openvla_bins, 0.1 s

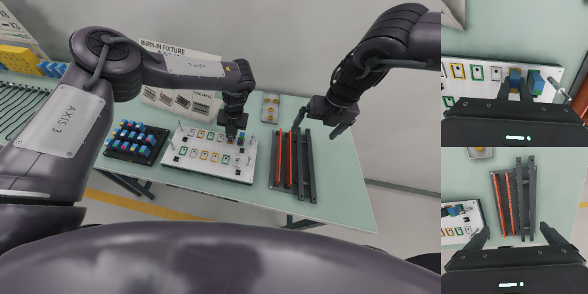R 301 -50 508, 0 54 84, 97 20 -12, 110. L 45 -50 665, 0 55 83, 97 19 -13, 19. Base. Camera 603, 0 -54 -84

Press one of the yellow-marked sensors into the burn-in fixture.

128 128 128 128 128 128 255 128 128 128 128 128 128 71 128 128 128
